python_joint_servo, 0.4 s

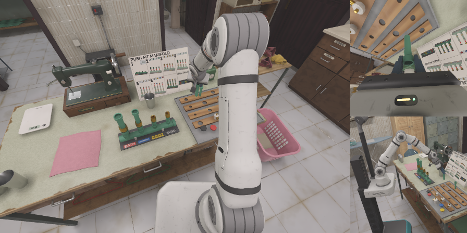R joints -5 36 101 -35 18 51, 711 24 214, 48 -13 -87, 25 97 0, 28. Torso joints 580. Camera -1 151 805, 62 1 -78, 1 -100 0
arm.servo_j([-0.096, 0.626, 1.763, -0.609, 0.308, 0.894])
arm.gripper.move(0.028)
torso.move(0.580)

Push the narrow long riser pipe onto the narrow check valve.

arm.servo_j([-0.275, 0.508, 1.914, -0.790, 0.363, 1.228])
arm.gripper.move(0.018)
